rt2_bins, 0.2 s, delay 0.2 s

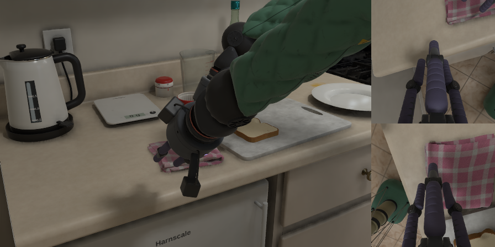R 675 -215 60, 37 24 -90, 85 -48 22, 36. L 676 -66 105, 57 -48 -67, -64 -77 0, 32. Camera 446 543 443, 28 -88 -39, -95 -30 -2

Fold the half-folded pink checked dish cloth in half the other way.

0 129 130 115 128 128 128 166 128 128 128 128 128 128 175
